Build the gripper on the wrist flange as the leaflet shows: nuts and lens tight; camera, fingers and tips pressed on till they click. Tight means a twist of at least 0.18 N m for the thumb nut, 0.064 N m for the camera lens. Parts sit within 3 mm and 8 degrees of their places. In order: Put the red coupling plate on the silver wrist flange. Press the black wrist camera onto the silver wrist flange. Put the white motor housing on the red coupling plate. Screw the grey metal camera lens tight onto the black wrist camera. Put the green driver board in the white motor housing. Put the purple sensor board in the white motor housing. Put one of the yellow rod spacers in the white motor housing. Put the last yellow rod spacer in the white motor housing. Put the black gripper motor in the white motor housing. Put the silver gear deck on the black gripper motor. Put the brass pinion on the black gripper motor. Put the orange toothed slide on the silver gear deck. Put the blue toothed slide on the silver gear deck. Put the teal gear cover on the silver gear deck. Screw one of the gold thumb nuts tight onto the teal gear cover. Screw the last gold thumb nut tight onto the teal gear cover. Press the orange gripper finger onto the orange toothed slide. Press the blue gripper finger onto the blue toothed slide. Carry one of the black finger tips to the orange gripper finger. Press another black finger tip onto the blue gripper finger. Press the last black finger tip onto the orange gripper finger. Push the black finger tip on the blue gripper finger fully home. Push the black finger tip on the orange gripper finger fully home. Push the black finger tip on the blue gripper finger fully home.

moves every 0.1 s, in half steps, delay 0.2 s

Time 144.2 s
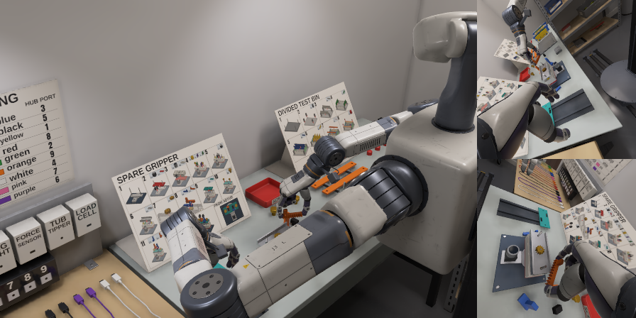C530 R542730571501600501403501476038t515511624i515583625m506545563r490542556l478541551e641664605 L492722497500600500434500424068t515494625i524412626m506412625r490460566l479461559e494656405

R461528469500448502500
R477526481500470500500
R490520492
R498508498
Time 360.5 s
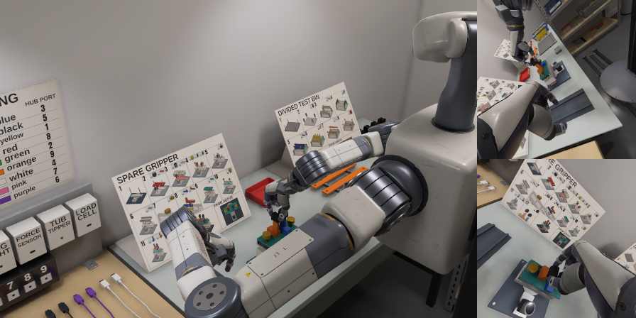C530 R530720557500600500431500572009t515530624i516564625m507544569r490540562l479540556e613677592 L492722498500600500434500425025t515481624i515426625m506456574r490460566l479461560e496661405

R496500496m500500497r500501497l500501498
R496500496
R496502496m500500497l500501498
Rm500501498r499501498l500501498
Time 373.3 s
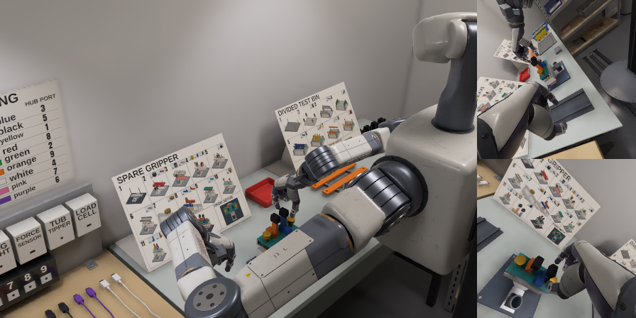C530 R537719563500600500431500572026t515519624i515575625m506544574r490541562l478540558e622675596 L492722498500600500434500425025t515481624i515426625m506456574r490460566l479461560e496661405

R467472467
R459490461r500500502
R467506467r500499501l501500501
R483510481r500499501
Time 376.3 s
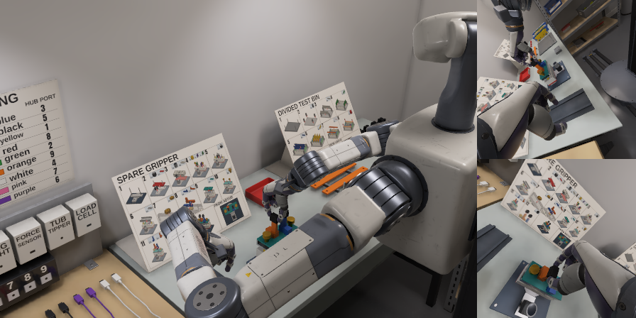C530 R529720556500600500431500572012t515528625i515565626m506544574r490540566l479539560e611676591 L492722498500600500434500425025t515481624i515426625m506456574r490460566l479461560e496661405

Rt502521493i503479493
Ri503480493m500500497r500500497
R500500498t502521493i503480493m500500497r500500497l501501498
R498502498m500500497l501501498
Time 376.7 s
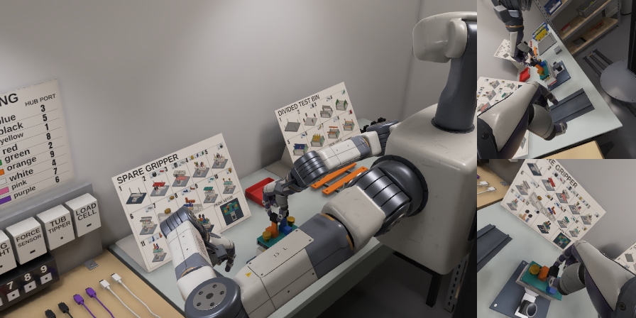C530 R529720556500600500431500572009t515529624i515564625m507544572r490540563l479539557e611676591 L492722498500600500434500425025t515481624i515426625m506456574r490460566l479461560e496661405

Rm500500497r500500497l501501498
R498502498m500500497r500500497l500500498
hold
Rm500500497r500501497l500500498
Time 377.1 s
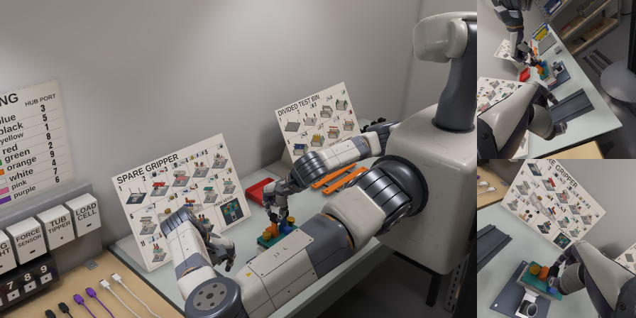C530 R529720556500600500431500572009t515530624i515564625m507544568r490540560l479540555e611676591 L492722498500600500434500425025t515481624i515426625m506456574r490460566l479461560e496661405

hold
Rm500500497l500501498
hold
Rm500501498r499501499
hold
R498500498
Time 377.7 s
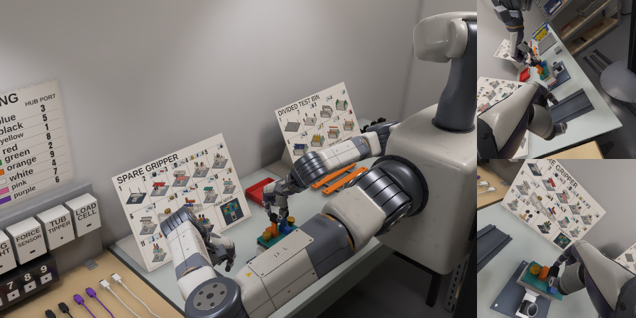C530 R529720556500600500431500572009t515530624i515564625m507544564r491541557l479541552e611676591 L492722498500600500434500425025t515481624i515426625m506456574r490460566l479461560e496661405

R496500498r500502499l500501499
hold
R498500498
hold
hold
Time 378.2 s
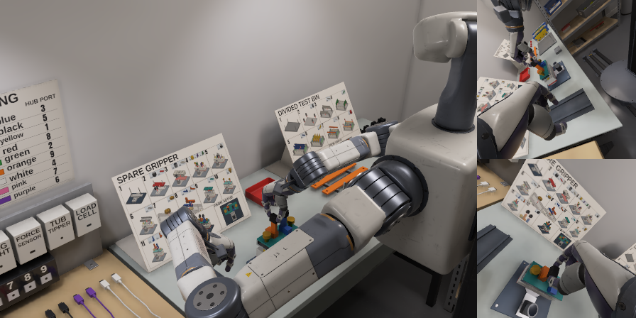C530 R529720555500600500431500572010t515530624i515564625m507545563r490543556l478542551e611676591 L492722498500600500434500425025t515481624i515426625m506456574r490460566l479461560e496661405

Rt501511497i502489497
Rt499500500i500499500
Rt500498500i500502500
Rt500496500i500504500
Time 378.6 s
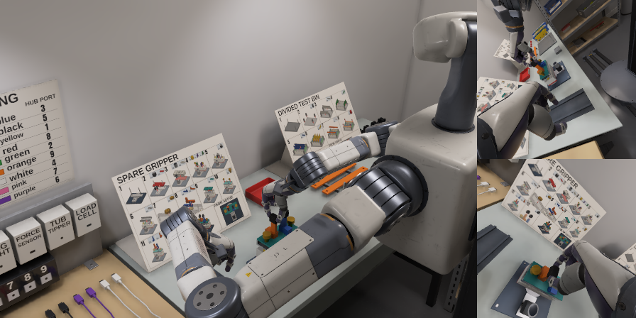C530 R529720555500600500431500572010t515529624i515564625m507545563r490543555l478542551e611676591 L492722498500600500434500425025t515481624i515426625m506456574r490460566l479461560e496661405

Rt500491500i500509500m500500502r500499502l500499501
Rt501491500i500509500m500499507r500496504l501497503
Rt500494500i500506500m500498508r500499505l501498506
Rt500498500m500499508r500499504l500499504
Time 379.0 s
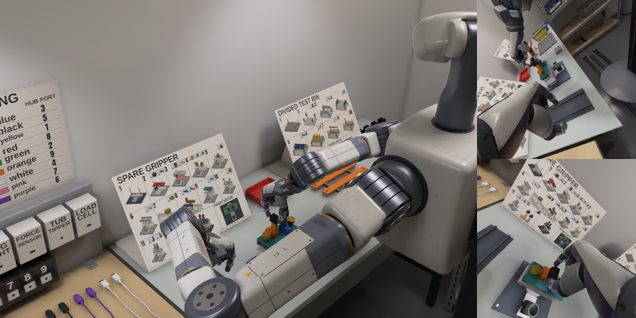C530 R529720555500600500431500572020t514523624i515571625m507545564r490543556l478542551e611676591 L492722498500600500434500425025t515481624i515426625m506456574r490460566l479461560e496661405

Rr500500506l500500502
Rm499500503l500500502
Rr500500504
R500498500r500500502
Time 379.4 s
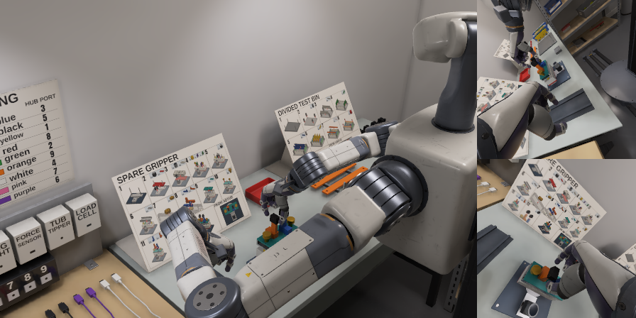C530 R529720555500600500431500572025t515519624i515574625m507543573r490540563l478540556e611676591 L492722498500600500434500425025t515481624i515426625m506456574r490460566l479461560e496661405

R500486500m500500501l500500502
R500468500
R506454508
R519452521
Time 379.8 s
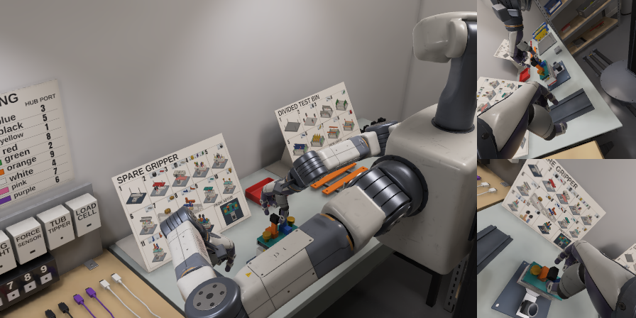C530 R529718555500600500431500572025t515519624i515575625m506543574r490540566l478540558e610676591 L492722498500600500434500425025t515481624i515426625m506456574r490460566l479461560e496661405

R533464535l501499501
R543482545e551482534
R539496539
R523504523
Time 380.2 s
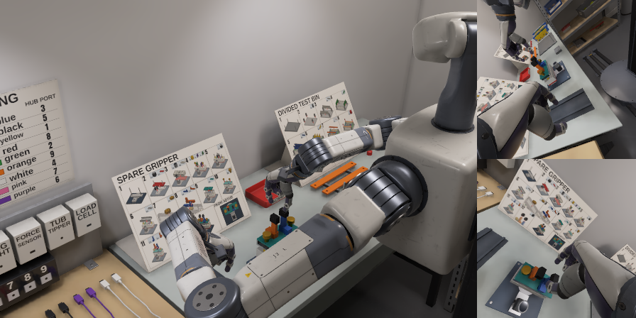C530 R533711559500600500431500572025t515519624i515575625m506543574r490540566l479539560e613673594 L492722497500600500434500425025t515481624i515426625m506456574r490460566l479461560e496661405

hold
hold
hold
hold
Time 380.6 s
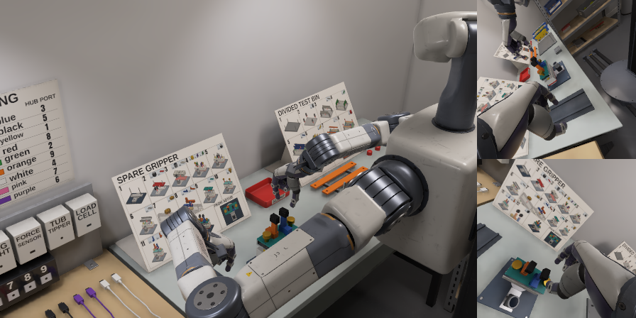C530 R537711563500600500431500572025t515519624i515575625m506543574r490540566l479539560e619672597 L492722498500600500434500425025t515481624i515426625m506456574r490460566l479461560e496661405

hold
hold
hold
hold
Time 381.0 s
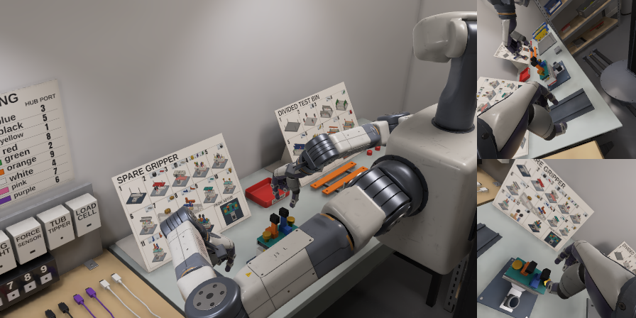C530 R537711563500600500431500572025t515519624i515575625m506543574r490540566l479539560e619672597 L492722498500600500434500425025t515481624i515426625m506456574r490460566l479461560e496661405

R500512500
R500524500
R502532500
R502530500
R502530498
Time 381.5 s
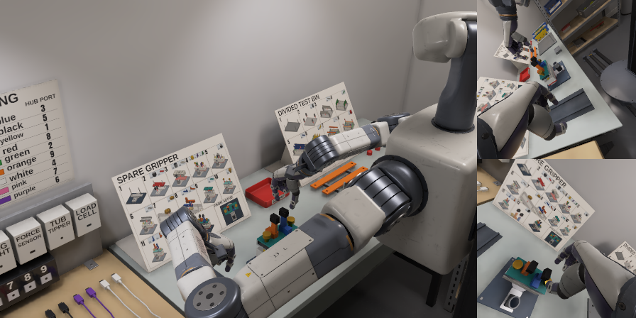C530 R537713563500600500431500572025t515519624i515575625m506543574r490540566l479539560e620672597 L492722498500600500434500425025t515481624i515426625m506456574r490460566l479461560e496661405

R500530498
hold
R500508500
hold
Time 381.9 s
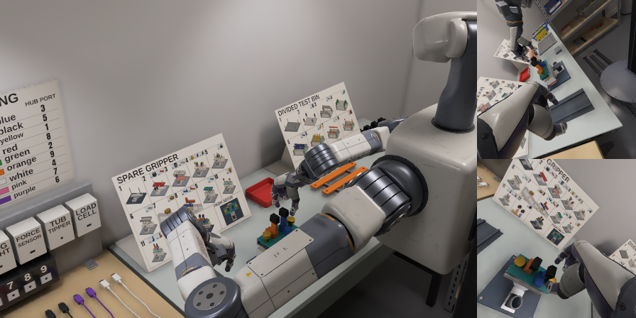C530 R537719563500600500431500572025t515519624i515575625m506543574r490540566l479539560e621675596 L492722498500600500434500425025t515481624i515426625m506456574r490460566l479461560e496661405

hold
Rt500505500i500495500
hold
Rt500505500i500495500
Rt500504500i500495500
